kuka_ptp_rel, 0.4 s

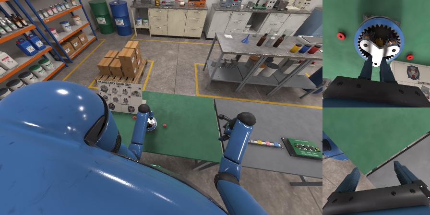R joints -4 21 94 3 -112 97, 561 -170 210, 6 6 -100, 100 -2 6, 94. L joints 24 -5 109 0 -87 0, 433 373 118, 26 12 -96, -40 91 1, 23. Torso joints 811. Base. Camera 92 39 907, 50 31 -81, 53 -85 0

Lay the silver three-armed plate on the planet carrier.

R: PTP_REL {A1 -0.01, A2 -0.02, A3 0.05, A4 -0.01, A5 -0.02, A6 0.01}
L: PTP_REL {A1 0.15, A2 -0.17, A3 -0.19, A4 0.05, A5 0.37, A6 -0.14}
L: GRIP(17.7)
